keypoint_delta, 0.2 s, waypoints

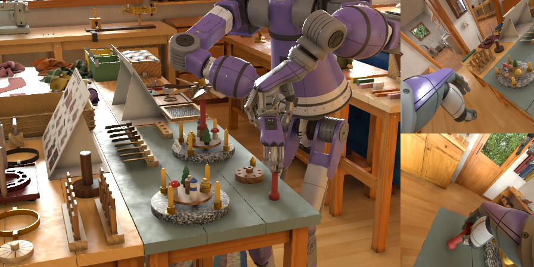R 201 600 1469, 0 100 0, 0 0 -100, 10, tips 15 36 124, 24 61 125, 6 61 125, -10 40 64. L 150 373 1182, 0 100 0, 100 0 4, 46, tips 15 -17 124, 23 -77 126, 7 -77 125, -10 -41 66. Base. Camera 701, -1 32 95, 100 2 0

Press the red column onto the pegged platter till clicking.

R500499500500500490500500510t501515495i499492498m500492497r500500497 L500500500504500500495500500t500500500m500500500r500500499
